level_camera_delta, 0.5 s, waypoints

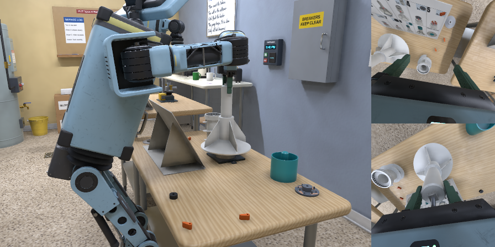R 190 164 1315, 0 100 0, 18 0 -98, 51. L -45 73 1538, 0 100 0, -35 0 94, 110. Base. Camera 494, 0 24 97, 100 1 0

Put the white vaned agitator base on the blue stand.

R500508500500500500490 L500500500
